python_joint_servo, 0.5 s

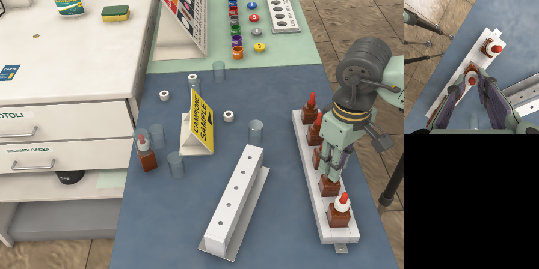R joints -107 109 59 133 55 97 -158, 468 155 111, 0 0 -100, 82 57 0, 25. Torso joints 618. Base. Camera 697 639 715, 5 -70 -71, -100 1 -8
arm.servo_j([-1.867, 1.904, 1.038, 2.324, 0.958, 1.697, -2.765])
arm.gripper.move(0.025)
torso.move(0.618)
base.move(0.000, 0.000, 0.000)

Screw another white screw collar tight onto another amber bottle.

arm.servo_j([-1.866, 1.899, 1.054, 2.338, 0.971, 1.684, -2.769])
arm.gripper.move(0.023)
